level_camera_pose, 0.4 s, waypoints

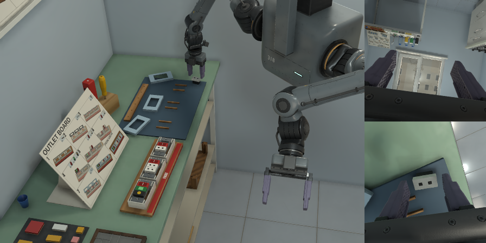R -20 1344 2075, 0 100 0, 88 0 -47, 57. L 204 983 879, -22 50 -84, 97 0 -26, 94. Base. Camera 1403, -4 62 78, 100 7 0
R495836769500600500588500453057 L551746470478550416597500474094 B500500500

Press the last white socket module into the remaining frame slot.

R495841769499600500588501453057
